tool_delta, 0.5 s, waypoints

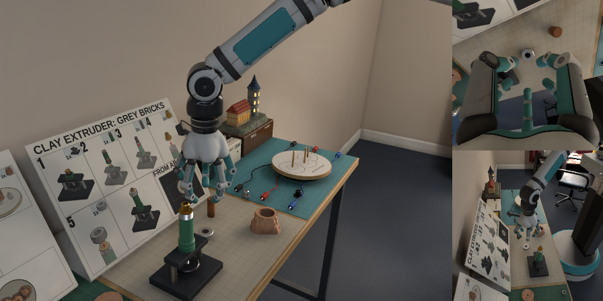R -37 454 789, 1 100 0, 96 0 -29, 59, tips 0 -38 146, 36 -12 146, 23 31 146, -22 30 146, -36 -12 146. Camera 584, 1 41 91, 100 -2 0

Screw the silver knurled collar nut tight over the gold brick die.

R502501562501500498500t500500500i500500500m500500500r500500500l500500500
